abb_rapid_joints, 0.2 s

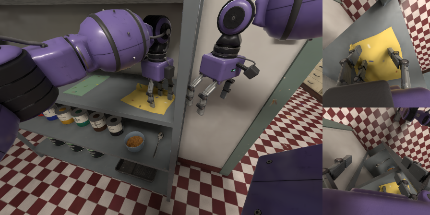R joints 64 130 -27 123 122 -77 29, 436 -361 971, 0 0 -100, 0 100 0, 128. L joints 134 17 -72 63 -86 96 99, 589 -236 939, 1 -2 -100, -40 92 -2, 78. Torso joints 294. Camera 214 -41 1231, 68 -38 -62, -48 -87 0
T_ROB_R: MoveAbsJ [64.1,129.9,-26.8,123.1,121.7,-76.7,28.8], vmax, fine, tool0;
T_ROB_R: g_MoveTo 127.9;
T_ROB_L: MoveAbsJ [133.6,17.1,-71.5,62.7,-86.1,95.9,98.9], vmax, fine, tool0;
T_ROB_L: g_MoveTo 78.4;
Set_torso [293.7];

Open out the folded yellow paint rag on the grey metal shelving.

T_ROB_L: MoveAbsJ [133.7,15.9,-71.7,60.8,-86.3,95.6,98.1], vmax, fine, tool0;
T_ROB_L: g_MoveTo 90.6;
